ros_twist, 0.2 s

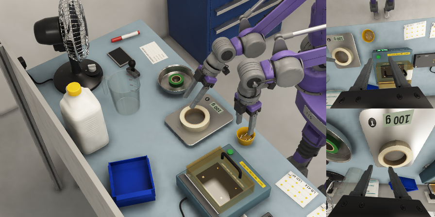R 480 -324 88, 55 -10 -83, 17 98 0, 46. L 456 -49 196, 0 0 -100, -1 100 0, 46. Camera 1130 616 1383, -32 -57 -76, -83 55 -6

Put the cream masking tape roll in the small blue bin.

right_twist: {linear: {x: -0.001, y: 0.003, z: -0.005}, angular: {x: 0.00, y: 0.00, z: 0.00}}
right_gripper: {position: 0.046}
left_twist: {linear: {x: 0.000, y: 0.000, z: 0.000}, angular: {x: 0.00, y: 0.00, z: 0.00}}
left_gripper: {position: 0.046}
